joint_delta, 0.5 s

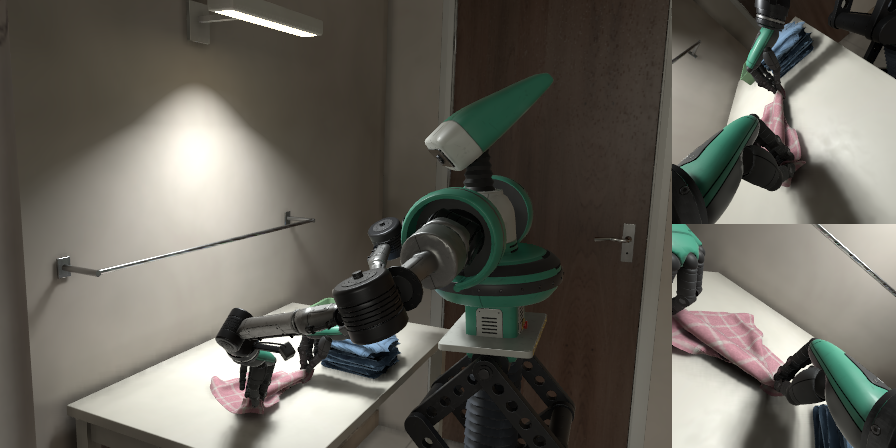R joints 79 4 -115 107 14 -93 122, 393 110 857, 32 9 -94, 95 -5 32, 0, tips 16 41 124, 22 51 126, 7 50 126, -12 47 122, -28 49 109. L joints 26 80 -43 102 -62 54 94, 401 309 858, 13 -6 -99, -11 99 -7, 0, tips 14 -31 124, 21 -45 123, 4 -46 125, -13 -47 122, -27 -49 109. Torso joints 294. Base. Camera -242 1321 1414, 42 -90 -15, -91 -42 1

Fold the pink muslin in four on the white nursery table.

R492492490497492491508500t504538478i497478488m498488494r500500500l500501500 L486508496505509486486500t502488497i500505498m500503498r500499500l500499500 B500500500
